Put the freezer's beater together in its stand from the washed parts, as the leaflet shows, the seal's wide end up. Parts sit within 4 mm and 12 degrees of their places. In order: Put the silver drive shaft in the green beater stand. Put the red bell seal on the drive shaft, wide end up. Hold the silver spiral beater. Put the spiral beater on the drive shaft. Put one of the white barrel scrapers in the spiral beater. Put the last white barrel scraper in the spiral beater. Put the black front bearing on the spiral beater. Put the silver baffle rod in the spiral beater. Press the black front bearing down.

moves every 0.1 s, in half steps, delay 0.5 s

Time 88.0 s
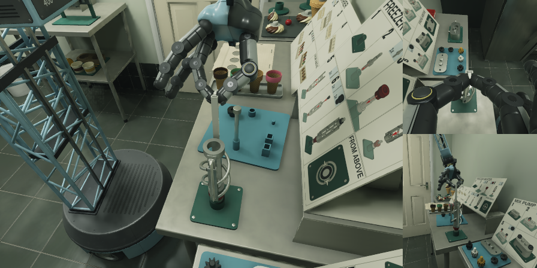C544 R500566343474559424404496529000t500488675i530594676m500508677r470595676e460425405

R500508500
R500500500
hold
hold
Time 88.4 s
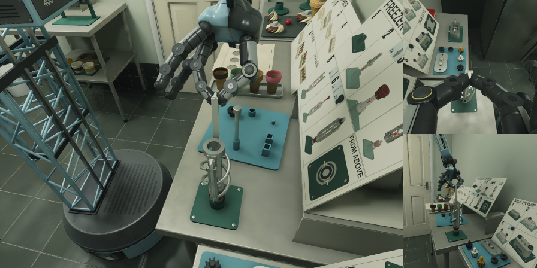C544 R500567343474559424404496529000t500488675i530594676m500508677r470595676e461426405

hold
hold
hold
hold
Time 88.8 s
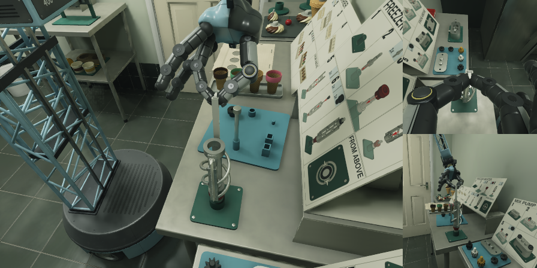C544 R500567344474559424404496529000t500488675i530594676m500508677r470595676e461426405

R499494508
R501488516
R503488528
R507492537
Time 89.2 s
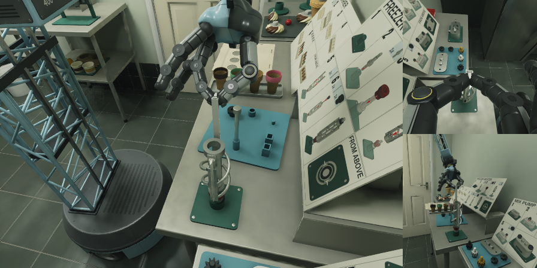C544 R500567343474559424404496529000t500488675i530594676m500508677r470595676e461426405

R508494541
R508494539
R507494535
R506496527
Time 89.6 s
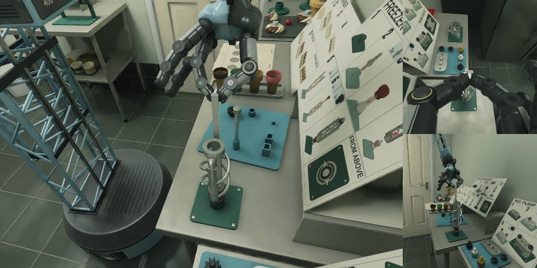C544 R500566345474559424404496529000t500488675i530594676m500508677r470595676e461425405

R505498516
hold
hold
hold
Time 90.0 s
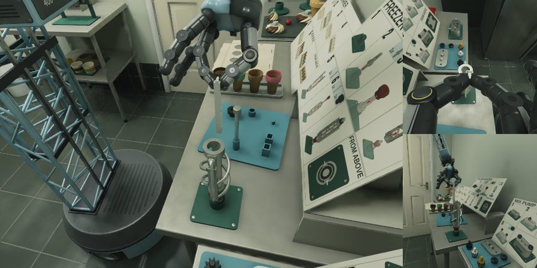C544 R502565354474559424404496529000t500488675i530594676m500508677r470595676e461424410

R497500486
R495502469
R490506453500498502500
R489506449
R490506455
